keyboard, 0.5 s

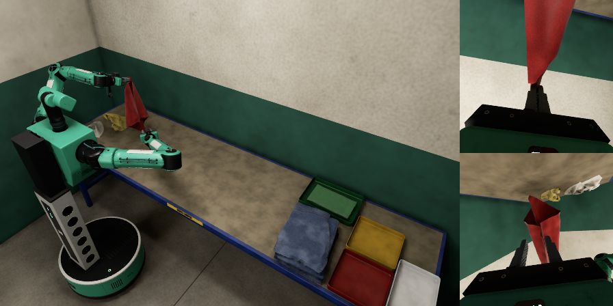R -559 1225 1748, -39 21 90, -92 1 -40, 36. L -674 934 1925, 52 33 79, -83 -1 55, 3. Base. Camera 1470, 0 63 78, 100 0 0

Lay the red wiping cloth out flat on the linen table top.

R> a17 r3 w16 e3 j1 z2 L> d3 r1 w12 i1 q8 l1 x2
